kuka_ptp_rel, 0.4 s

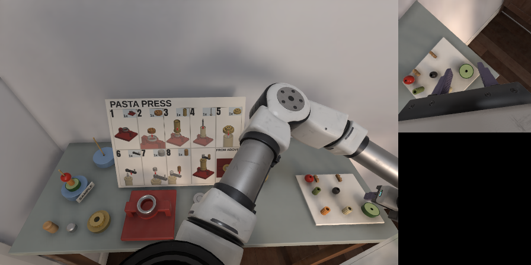R joints 45 101 106 100 113 75 -98, 281 -605 889, 30 -41 -86, -80 -60 0, 59. Torso joints 645. Base. Camera 245 -28 1436, 64 -24 -73, -35 -94 0

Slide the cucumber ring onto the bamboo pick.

PTP_REL {A1 0.25, A2 -1.65, A3 1.58, A4 -0.06, A5 2.07, A6 -0.87, A7 -1.16}
